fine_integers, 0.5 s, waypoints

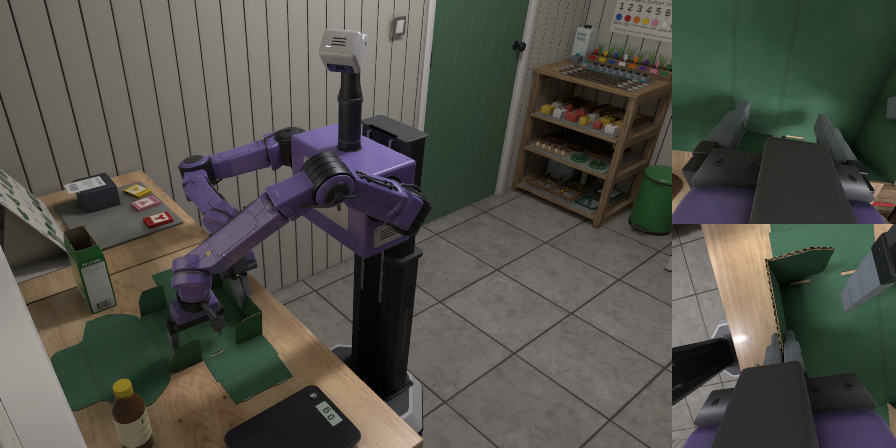R 434 74 44, 3 42 -91, 100 -6 0, 7. L 581 111 35, -1 -20 -98, -100 6 0, 94. Base. Camera 903 1035 904, -53 -67 -52, -79 61 1
43355,7426,4381,-20434,-19303,-4543,729,58118,11107,3521,20493,-21688,2125,9400,0,0,0

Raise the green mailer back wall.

43444,7360,3772,-20466,-19199,-4423,0,62367,14846,3175,21547,-22726,228,9400,12,0,-1
